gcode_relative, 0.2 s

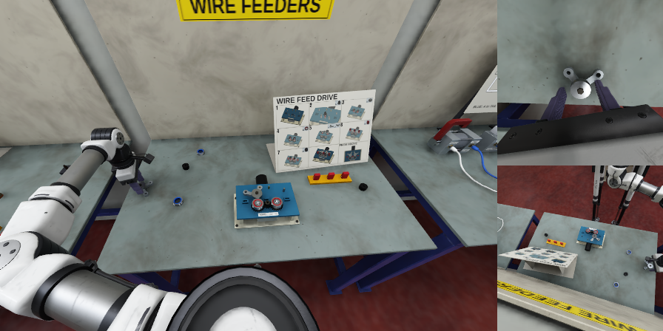R 716 381 26, 0 0 -100, -96 -26 0, 54. Base. Head -4 47. Camera 250 -5 599, 68 -5 -73, -7 -100 0

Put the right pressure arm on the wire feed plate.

G91 G1 X0.0 Y0.0 Z0.0 A0.0 B0.0 C0.3 S14.1
